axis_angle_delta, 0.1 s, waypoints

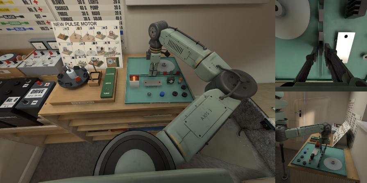R 727 -128 45, 0 0 -100, -100 2 0, 21. Base. Head -3 52. Camera 231 -4 468, 62 -4 -78, -6 -100 0

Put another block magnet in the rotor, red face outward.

position: -0.1 -0.1 0.0; rotation: 0.56 -0.71 -0.42 0.1; gripper: 0.0
base: 0.0 0.1 0.0
head: 0.2 -0.1
